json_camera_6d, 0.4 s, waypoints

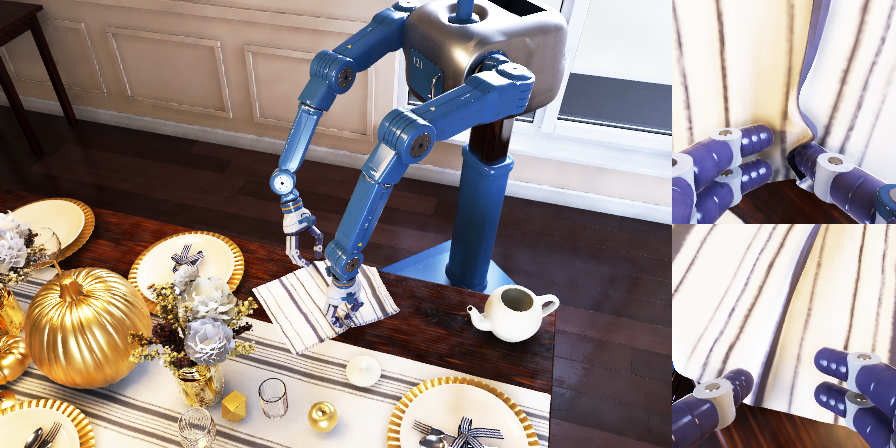R -73 96 1618, 31 91 26, -70 40 -59, 36, tips 0 -27 145, 12 26 147, -12 26 147. L 20 248 1498, 1 74 68, 89 -31 33, 13, tips 0 16 146, 12 -15 147, -12 -14 146. Camera 1220, -2 -73 -68
{"right": {"position": [-0.073, 0.096, 1.618], "rotation": [0.641, 0.002, -0.767, -0.702, 0.403, -0.586], "gripper": 0.036, "thumb": [0.000, -0.027, 0.145], "index": [0.012, 0.026, 0.147], "middle": [-0.012, 0.026, 0.147]}, "left": {"position": [0.020, 0.248, 1.498], "rotation": [-0.454, -0.601, 0.658, 0.891, -0.311, 0.330], "gripper": 0.013, "thumb": [0.000, 0.016, 0.146], "index": [0.012, -0.015, 0.147], "middle": [-0.012, -0.014, 0.146]}}

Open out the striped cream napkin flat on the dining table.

{"right": {"position": [-0.073, 0.096, 1.618], "rotation": [0.641, 0.001, -0.767, -0.703, 0.403, -0.586], "gripper": 0.036, "thumb": [0.000, -0.027, 0.145], "index": [0.012, 0.026, 0.146], "middle": [-0.012, 0.026, 0.147]}, "left": {"position": [0.020, 0.251, 1.501], "rotation": [-0.453, -0.602, 0.658, 0.891, -0.310, 0.331], "gripper": 0.013, "thumb": [0.000, 0.015, 0.146], "index": [0.012, -0.015, 0.147], "middle": [-0.012, -0.015, 0.146]}}
